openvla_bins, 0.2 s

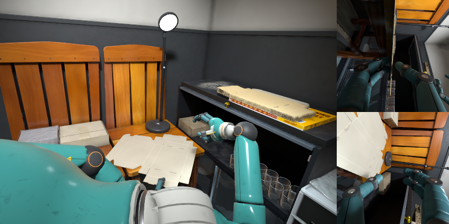R 130 65 803, -48 -1 88, -19 -98 -11, 45, tips 0 -31 145, 12 30 147, -12 30 146. L -23 313 829, 26 -35 90, 5 -92 -38, 9, tips 0 13 145, 12 -13 147, -12 -12 147. Base. Camera 626, 5 -93 -37

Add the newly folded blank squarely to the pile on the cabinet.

128 128 128 128 128 128 91 128 128 128 128 128 128 128 128 128 128 128 128 128 128 128 0 128 126 128 128 130 128 128 131 128 128 128 128
